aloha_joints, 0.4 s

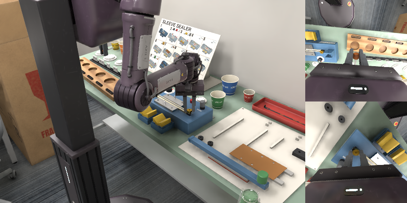R joints -21 6 -11 107 -13 -86 -18, 329 -158 82, 0 -1 -100, -69 72 0, 21. L joints 57 87 -86 139 -71 -23 134, 249 295 233, 0 0 -100, 5 100 0, 17. Torso joints 947. Base. Camera -479 -870 779, 56 65 -52, 73 -68 -6
[0.988, 1.523, -1.503, 2.420, -1.232, -0.394, 2.344, 0.15, -0.358, 0.097, -0.196, 1.870, -0.222, -1.501, -0.322, 0.19, 0.947, 0.000, 0.000, 0.000]

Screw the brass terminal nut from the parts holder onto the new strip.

[0.988, 1.523, -1.503, 2.419, -1.232, -0.393, 2.342, 0.00, -0.357, 0.098, -0.198, 1.868, -0.223, -1.501, -0.324, 0.33, 0.947, 0.000, 0.000, 0.000]
